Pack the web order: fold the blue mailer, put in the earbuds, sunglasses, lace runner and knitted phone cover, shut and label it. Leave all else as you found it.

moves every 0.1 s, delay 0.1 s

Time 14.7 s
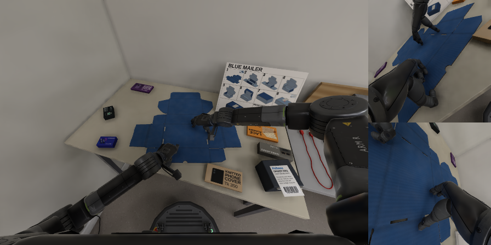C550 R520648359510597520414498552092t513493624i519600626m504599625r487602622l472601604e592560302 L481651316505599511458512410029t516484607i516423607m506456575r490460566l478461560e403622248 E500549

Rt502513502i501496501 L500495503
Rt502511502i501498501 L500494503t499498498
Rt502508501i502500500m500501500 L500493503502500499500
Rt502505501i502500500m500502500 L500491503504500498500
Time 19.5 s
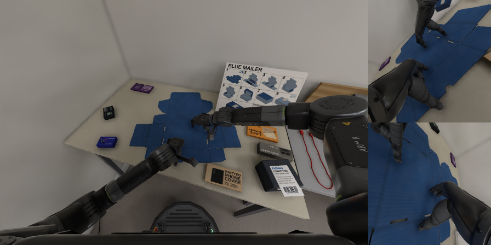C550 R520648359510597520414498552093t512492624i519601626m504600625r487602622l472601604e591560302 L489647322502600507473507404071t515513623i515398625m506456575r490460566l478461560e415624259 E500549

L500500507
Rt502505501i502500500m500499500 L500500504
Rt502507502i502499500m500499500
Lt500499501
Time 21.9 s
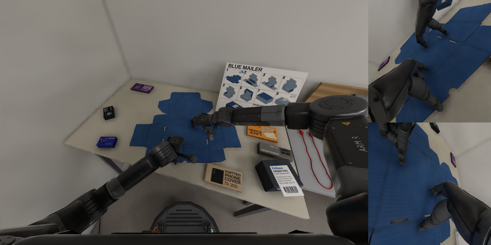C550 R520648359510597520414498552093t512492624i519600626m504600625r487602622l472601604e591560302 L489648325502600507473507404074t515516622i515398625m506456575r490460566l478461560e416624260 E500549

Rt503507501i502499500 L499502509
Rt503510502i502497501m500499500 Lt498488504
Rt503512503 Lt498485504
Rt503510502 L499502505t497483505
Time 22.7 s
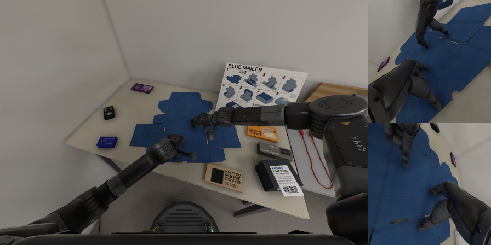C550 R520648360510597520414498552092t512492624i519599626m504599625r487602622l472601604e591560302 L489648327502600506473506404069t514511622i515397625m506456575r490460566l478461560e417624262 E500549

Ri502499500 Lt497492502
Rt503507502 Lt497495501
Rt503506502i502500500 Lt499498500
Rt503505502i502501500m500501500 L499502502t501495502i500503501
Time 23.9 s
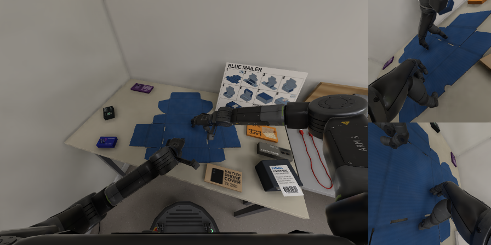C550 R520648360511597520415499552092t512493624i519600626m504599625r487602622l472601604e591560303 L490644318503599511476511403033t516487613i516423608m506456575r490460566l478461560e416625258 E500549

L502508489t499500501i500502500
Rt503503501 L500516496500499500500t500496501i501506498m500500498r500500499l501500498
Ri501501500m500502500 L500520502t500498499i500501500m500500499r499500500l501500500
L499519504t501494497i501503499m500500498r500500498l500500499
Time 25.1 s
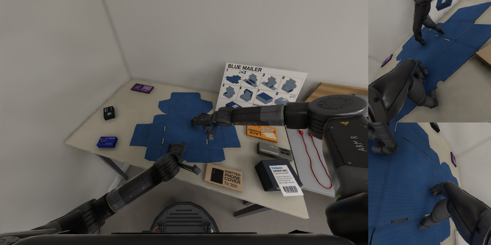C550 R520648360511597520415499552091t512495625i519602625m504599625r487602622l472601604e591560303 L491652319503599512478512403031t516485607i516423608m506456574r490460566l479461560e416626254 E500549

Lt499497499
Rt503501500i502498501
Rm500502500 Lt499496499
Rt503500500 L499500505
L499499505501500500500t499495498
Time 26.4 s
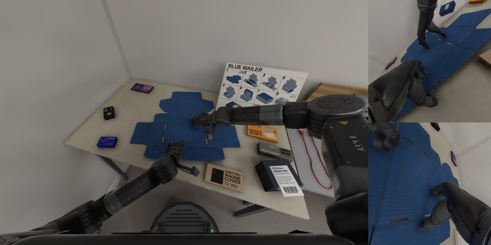C550 R520648360512597520415500553093t512493624i518601625m503600625r487602622l472601604e590560303 L490648319505598520477520405029t516483607i516423608m506456574r490460566l479461560e414626252 E500549

L500497504502500500500
hold
hold
L499491508505500498500t500498498e494498502
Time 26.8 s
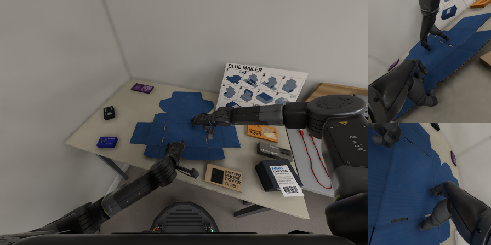C550 R520648360512597520415500553093t512493624i518601625m503600625r487602622l472601604e590560303 L490647319505597523478524406028t516482606i516423608m506456574r490460566l479461560e414626251 E500549

L498484511510501497500
L498480512513502497500t500500499
L498481510513502497500t500503501
L499482512512501497500
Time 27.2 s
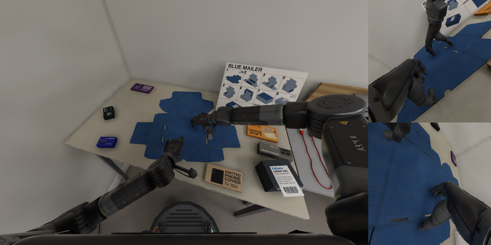C550 R520648360512597520415500553093t512493624i518601625m503600625r487602622l472601604e590560302 L490641322509594534477535409025t516480605i516423608m506456574r490460566l479461560e411625250 E500549

L499483516511500497500
L499485522
L498488526
L496493529498500500500e499492524
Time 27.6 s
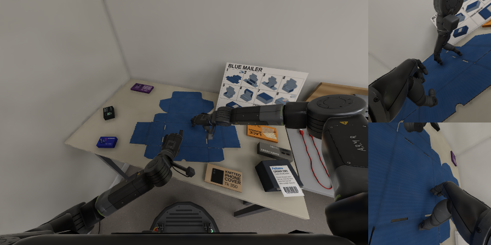C550 R520648360512597520415500553093t512493624i518601625m503600625r487602622l472601604e590560303 L489634329512587547478549415028t516482606i516423608m506456574r490460566l479461560e409625251 E500549

L492498529496500501500
L489503530494500502500
L489507528492500502500
L489510528491500502500
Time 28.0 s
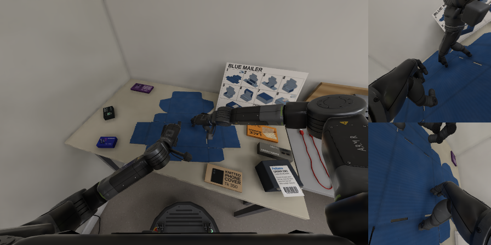C550 R520648360512597520415500553093t513492624i518601625m503600625r487602622l472601604e590560302 L487633340511590543477544413028t516482606i516423608m506456574r490460566l479461560e409621260 E500549

L491513526490500502500
L494515524492500502500
L498515520494500502500
L500510512
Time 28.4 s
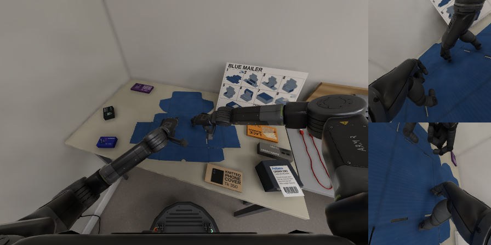C550 R520648360512597520415500553093t513492624i518601625m503600625r487602622l472601604e590560302 L483638350508595531476532408028t516482606i516423608m506456574r490460566l479461560e409617268 E500549

L501504505499500500500
hold
hold
hold
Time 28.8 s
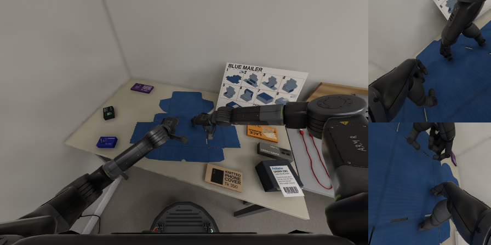C550 R520648360512597520415500553093t513492624i518601625m503600625r487602622l472601604e590560302 L483641353508595529476530408028t516482606i516423608m506456574r490460566l479461560e411617270 E500549

R503517496 L502499483
R503519496 L503498466e492506484
L504498457
L504499458
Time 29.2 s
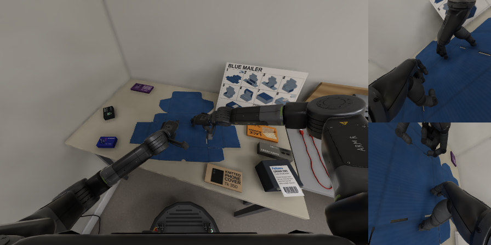C550 R519648360512597520415499553093t512492623i518601626m503599625r487602622l472601604e590560303 L483640344508595529476530408028t516482606i516423608m506456574r490460566l479461560e409618267 E500549

L507500459498499500500
L511502461497497501500
L520504467495494501500
L528508472492492501500e537514494
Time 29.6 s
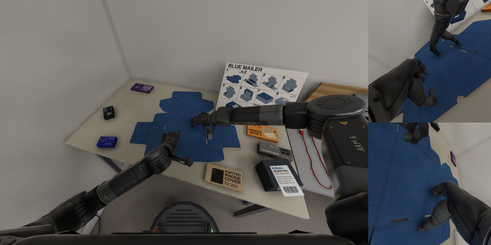C550 R520648360512597520415499553093t512491623i518601626m502599625r487602622l472601604e590560303 L487640327506596527479528406028t516482606i516423608m506456574r490460566l479461560e409622258 E500549

R504519496 L533510477490490501500e546513499
L533511481490489502500
L528514486492491502500
L519516492495494501500
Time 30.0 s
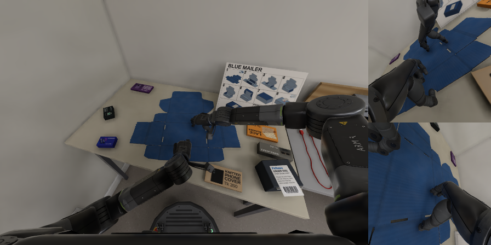C550 R519648360512597520415499553093t512491623i518601626m502599625r487602622l472601604e590560303 L499644317502599516492516402028t516482606i516423608m506456574r490460566l479461560e426628256 E500549

L509518498
L502516503499499500500
L500510506
L500504508
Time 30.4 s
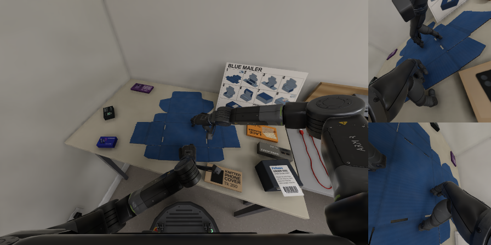C550 R519648361512597520415499553093t512491623i518601626m502599625r487602622l472601604e590560303 L503651315501599513496513401028t516482606i516423608m506456574r490460566l479461560e432629254 E500549

L500501509
L500500509
L500500508
L500500508
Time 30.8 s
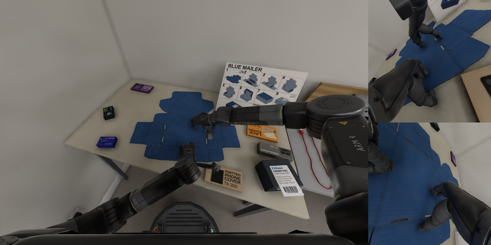C550 R519648360512597520415499553093t512491623i518601626m502599625r487602622l472601604e590560303 L503652318501599513496513401028t516482606i516423608m506456574r490460566l479461560e433629255 E500549

hold
hold
hold
L499501505
L500501506
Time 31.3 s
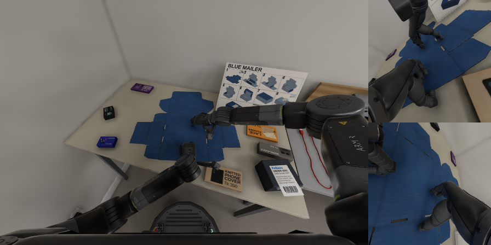C550 R519648361512597520415499553093t512492623i518601625m502599625r487602622l472601604e590560303 L503651319501599513495513401029t516484607i516423608m506456574r490460566l479461560e433629256 E500549

L500501507
L499501507
L499500507t501497499
L499498506t501496499
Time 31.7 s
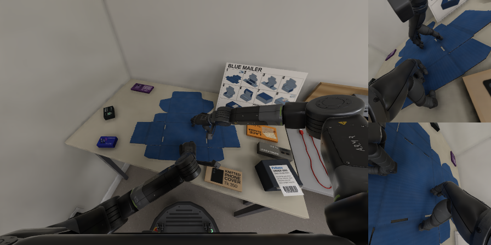C550 R519648361512597520415499553093t512492623i518601625m502599625r487602622l472601604e590560304 L503651320501599512495512401031t516485607i516423608m506456574r490460566l479461560e433629257 E500549

L499497506501500500500
L500496506t501495498
hold
Lt500494497
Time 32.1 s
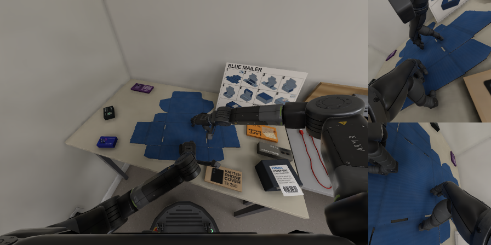C550 R519648361512597520415499553093t512492623i518601625m502599625r487602622l472601604e590560303 L503651320501599512495512401031t516486608i516423608m506456574r490460566l479461560e433629257 E500549

hold
Lt500493496
hold
L500497507502499500500t500493496
L500494508t500494496
L500491508502500500500
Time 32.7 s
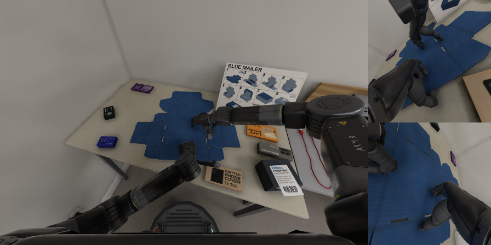C550 R520648361512597520415499553093t511492623i517601625m502600625r487602622l472601604e590560304 L503650320500599513495513401029t516484608i516423608m506456574r490460566l479461560e433629257 E500549

L500490508502500499500t500494496e498497506
L500490509503500499500
L500490510t500495495
L500491507502499500500t499500499
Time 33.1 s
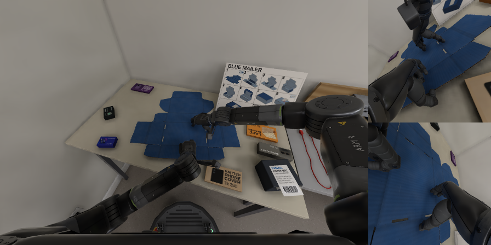C550 R520648361512597520415499553094t511492623i517601625m502600625r487602622l472601604e590561304 L503647321501599516495516401025t517480606i516423608m506456574r490460566l479461560e433628258 E500549

L500491504502500500500t499505502
L500491504502500500500
L499491506502500500500t500504502
L500490507503500500500
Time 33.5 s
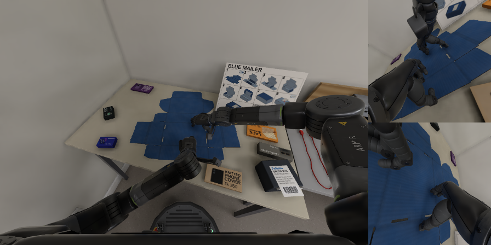C550 R519648361512597520415499553094t511492623i517601625m502600625r487602622l472601604e590561303 L503643323501598519495519402027t516481606i516423608m506456574r490460566l479461560e433628259 E500549

L500490508503500500500
L500493506
L499497504
L499499502500500500500
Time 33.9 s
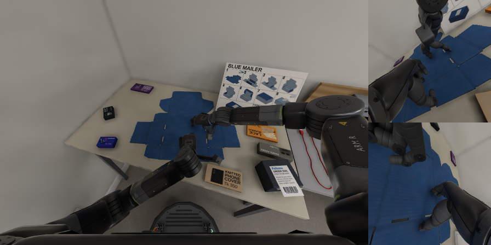C550 R519648361512597520415499553094t511492623i517601625m502600625r487602622l472601604e590561303 L503639325501597523495523403029t516483607i516423608m506456574r490460566l479461560e434627261 E500549

L500500502
hold
L497501500
R503515494 L481501492502500500500
R503511495 L464501483505499500500e461503480
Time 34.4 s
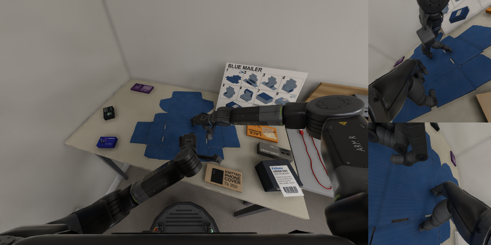C550 R519648361512597520415499553094t511492623i517601625m502600625r487602622l472601604e590561303 L503639325501597523495523403029t516483607i516423608m506456574r490460566l479461560e434627261 E500549

R498510495497497498500 L455500477506499500500e451500474
R492510496498495498500 L454500475506499499500e449496470
R487510495498494498500 L454500475506499499500e449491468
R485511494497494498500t502502501 L453500475506499500500e448486467
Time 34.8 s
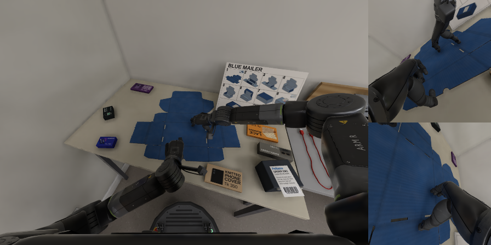C550 R519648360512597520414500551094t513491624i516600626m502600625r487602622l472601604e589559303 L487639316501595530496530405029t516483607i516423608m506456574r490460566l479461560e416627250 E500549

R484511493497494498500 L454500477506499500500e449480467
R484511492497494497500 L454501477506499500500e449474467
R483511491497494497500 L455503477506499500500e449469467
R484511490497494497500t502505501i505502500 L458507478506499500500e454466470
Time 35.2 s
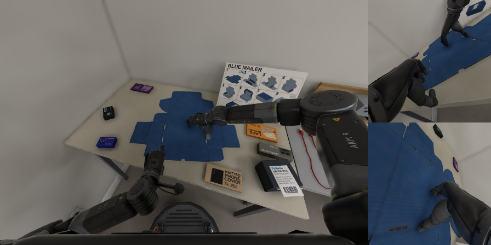C550 R513648360510597521411499545094t513491624i516599626m503600625r487602622l472601604e585559305 L468639306501592539498539408029t516483607i516423608m506456574r490460566l479461560e394619237 E500549

R484511489497494497500i505501500m501500500 L471517486
R484511488498493497500t502505501 L486524494
R484511487498493497500 L496518500
R486511487497494497500t502503501i506500500
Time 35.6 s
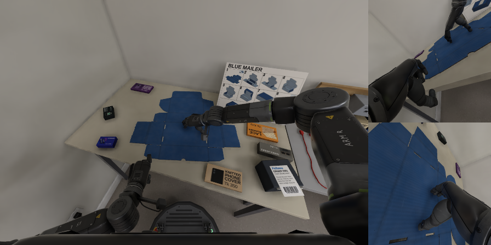C550 R508648358509597522408500539094t513492624i515601625m503600625r487602622l472601604e582558307 L457644300501590544499544410029t516483607i516423608m506456574r490460566l479461560e382609228 E500549

R489511489 L500501501500500500500
Rt503502501
hold
hold
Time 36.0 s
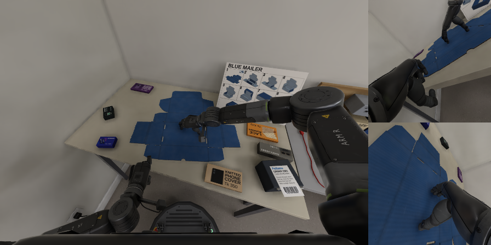C550 R504648356508597522406500535094t512492624i516602624m503600625r487602622l472601604e580558307 L456646300501590544499544410029t516483607i516423608m506456574r490460566l479461560e382609227 E500549

R499500494m501501501
R500489494e497483502
R504477497498501498500t502501500e503477500
R508468499500503499500t500499500e509475497
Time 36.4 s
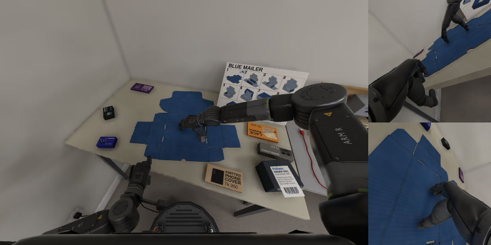C550 R504646354509597520406502534092t515494625i521601625m504601626r487602622l472601604e580556307 L456646300501590544499544410029t516483607i516423608m506456574r490460566l479461560e382609226 E500549

R512467498500505499500e514479494
R498506500500499500500
hold
hold
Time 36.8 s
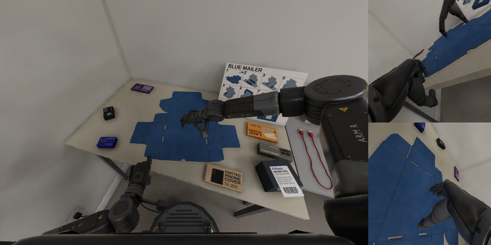C550 R505642354510597520407502536093t515492624i521601625m504601626r487602622l472601604e583550306 L456647300501590544499544410029t516483607i516423608m506456574r490460566l479461560e382609227 E500549

Rm500501500
hold
R502499498
R503493499500501500500 L501499499
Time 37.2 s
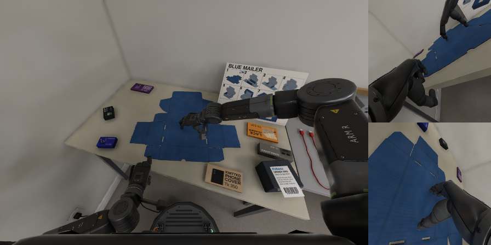C550 R505642354510597520407502536094t515492624i521601625m504601626r487602622l472601604e581552307 L456647300501590544499544410029t516483607i516423608m506456574r490460566l479461560e382609227 E500549

R506486499500503500500 L501499499
R509476499499504500500
R511474499499505500500 L501499499
R507482500
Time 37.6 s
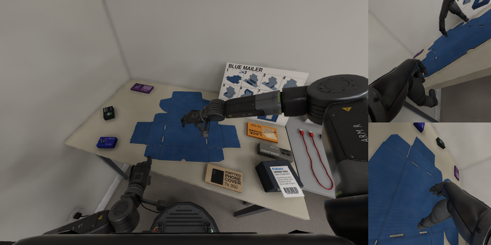C550 R508636354511598519408502539094t515492624i521601625m504601626r487602622l472601604e584549305 L457647300501590544499544410029t516483607i516423608m506456574r490460566l479461560e382609226 E500549

hold
hold
R500500500
hold
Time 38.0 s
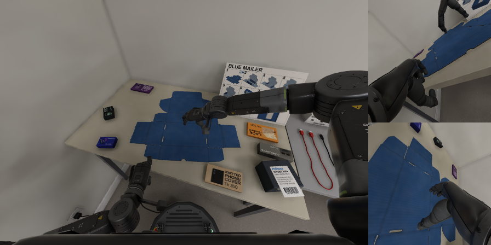C550 R509633354511598519409503541094t515492624i521601625m504601626r487602622l472601604e586546304 L457646299501590544499544410029t516483607i516423608m506456574r490460566l479461560e382609226 E500549

hold
hold
L500499499
hold
L500499499
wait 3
R500499499500501501500
R498499498498502502500
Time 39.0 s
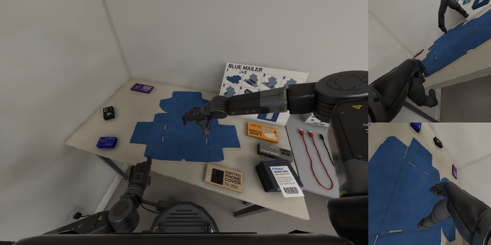C550 R509633354511598519409503541094t515492624i521601625m504601626r487602622l472601604e586546304 L457646299501590544499544410029t516483607i516423608m506456574r490460566l479461560e382609226 E500549

R495500496496504504500
R492499495494505506500
R490499493492507509500e501504500
R488498492490509511500e501504500
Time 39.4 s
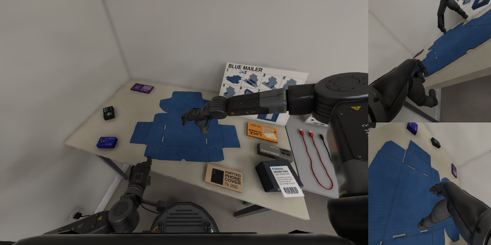C550 R507633352507599513411500546094t515492624i521601625m504601626r487602622l472601604e586548304 L457646299501590544499544410029t516483607i516423608m506456574r490460566l479461560e382609226 E500549

R485498490487512513500e500503500
R483495490485513514500
R480493490483515516500
R479491490481517518500e501510500
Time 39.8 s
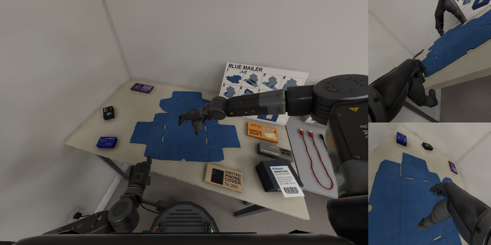C550 R500632348490599497420494559094t515492624i521601625m504601626r487602622l472601604e586549305 L456646299501590544499544410029t516483607i516423608m506456574r490460566l479461560e382609226 E500549

R478488492478519520500e502509499
R477485494476520521500e500508500
R476482497474522523500e501511499
R477481500473523524500e501513499
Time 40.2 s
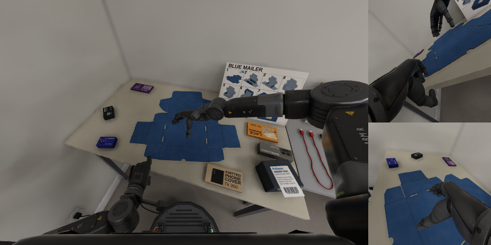C550 R490627344460588474440496580094t515492624i521601625m504601626r487602622l472601604e587552304 L457646299501590544499544410029t516483607i516423608m506456574r490460566l479461560e382609226 E500549

R480477505471525525500e502513498
R483476509469526525500e502513498
R486475515466528527500e503514497
R490476520464529528500e501515498
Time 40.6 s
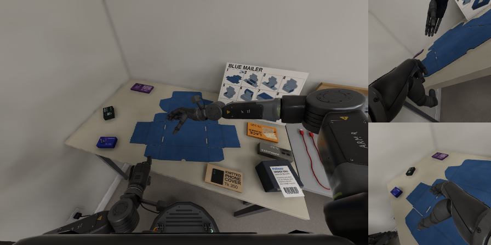C550 R479617345424554465469517593094t515492624i521601625m504601626r487602622l472601604e587558304 L457646299501590544499544410029t516483607i516423608m506456574r490460566l479461560e382609226 E500549

R496478525463529528500
R501481529461530529500
R508486532460531529500
R514492534459531529500
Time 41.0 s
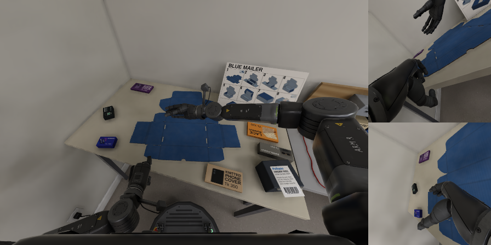C550 R476606355401504487492558581094t515492624i521601625m504601626r487602622l472601604e588564303 L457646299501590544499544410029t516483607i516423608m506456574r490460566l479461560e382609226 E500549

R520499534458532530500e502516495
R524507533457533530500e503517494
R528516530456533530500
R530523525456533531500
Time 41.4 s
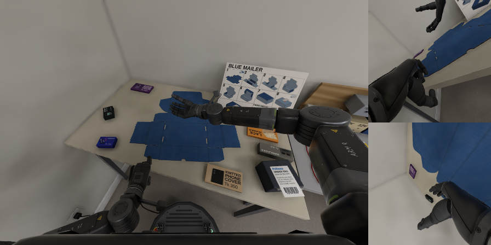C550 R484604372413471541488591539094t515492624i521601625m504601626r487602622l472601604e588570301 L457646299501590544499544410029t516483607i516423608m506456574r490460566l479461560e382609226 E500549

R527525519456534532500
R514520512457534533500e492525495
R500514504459532533500e485532495
R493516495458530531500e482535493
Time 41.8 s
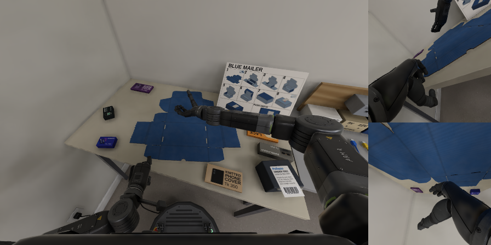C550 R495613382458483589452588494094t515492624i521601625m504601626r487602622l472601604e587577299 L456646299501590544499544410029t516483607i516423608m506456574r490460566l479461560e382609226 E500549

R495520488459525526500e486523496
R501523484462518519500e494503501
R509522486468512512500e502485506
R514518488471510508500e505477508
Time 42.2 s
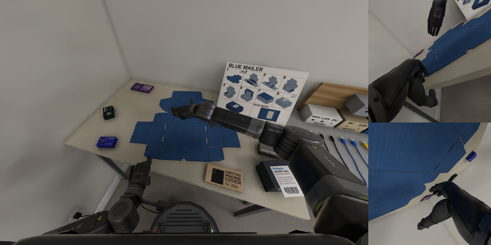C550 R495623378491529595420554476094t515492624i521601625m504601626r487602622l472601604e582586298 L457646299501590544499544410029t516483607i516423608m506456574r490460566l479461560e382609226 E500549

R516517488472511507500e505476508
R516512487472512507500e505475508
R516508487474513506500e505475507
R516505487475514506500e505477505
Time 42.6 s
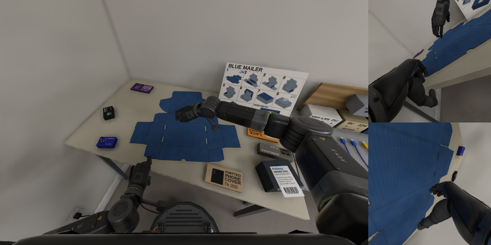C550 R501632372499564577410534472094t515492624i521601625m504601626r487602622l472601604e584577301 L457646299501590544499544410029t516483607i516423608m506456574r490460566l479461560e382609226 E500549

R516502488477515506500e505478504
R515499489478515506500e505479503
R514497490480514506500e504480503
R513494492481514506500e504481502
